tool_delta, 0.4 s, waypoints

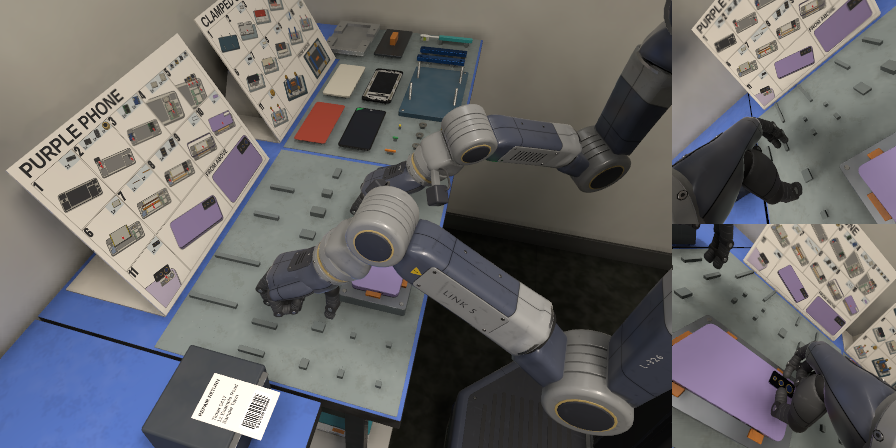R 62 611 604, -3 100 1, -97 -4 26, 7, tips 18 30 107, 18 62 109, 6 44 66, -10 42 59, -21 40 53. L -61 577 413, 1 100 0, 95 -1 -30, 62, tips 15 -9 125, 23 -86 125, 6 -86 126, -10 -40 66, -22 -39 60. Base. Camera 636, -2 71 71, 100 3 0

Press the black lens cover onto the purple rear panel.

R500499502500500500493t499502499i501495497m500500501r500499501l501500501 L500500500500500500501t500500500i500500500m500500500r500500500l500500500 B500500500
